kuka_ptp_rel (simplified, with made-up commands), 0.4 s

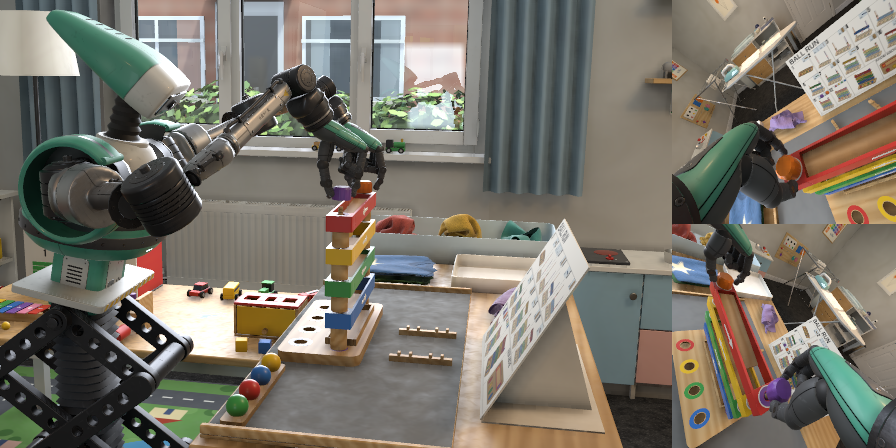R joints 104 42 -61 102 82 -87 24, 526 -95 335, 0 0 -100, 82 57 0, 18, tips 16 24 124, 15 68 126, 7 45 63, -10 43 56, -22 42 51. L joints 133 56 -99 110 81 -81 60, 536 184 310, 0 1 -100, -100 -9 0, 24, tips 13 -20 124, 16 -73 125, 7 -45 70, -10 -42 62, -22 -41 56. Torso joints 186. Base. Camera 731 -1541 549, -14 97 -19, 99 15 1

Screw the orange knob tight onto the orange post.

R: GRIP(2.6)
L: GRIP(2.5)
L: SET_thumb({thumb_x -2.9, thumb_y -15.9, thumb_z -2.9})
L: SET_index({index_x 1.9, index_y 15.5, index_z -2.8})
